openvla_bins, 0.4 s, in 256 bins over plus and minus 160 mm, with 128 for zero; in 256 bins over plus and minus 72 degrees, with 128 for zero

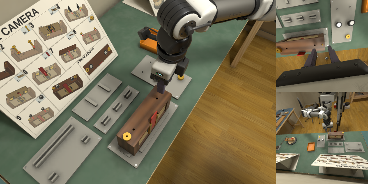R 76 -25 609, -1 54 84, 49 -73 47, 39. Camera 636, 1 -53 -85

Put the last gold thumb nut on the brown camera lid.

145 109 141 128 113 104 83
